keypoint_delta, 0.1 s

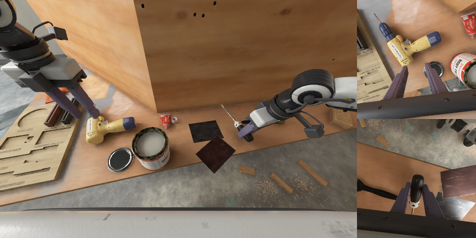R 272 416 256, -6 99 16, -94 0 -33, 32. L -296 288 249, 0 100 0, 100 0 0, 46. Base. Head 0 52. Camera 1365, 0 78 62, 100 0 0

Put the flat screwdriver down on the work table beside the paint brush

R479461495469502476527501498 L500500500500500500500500500 B500500500
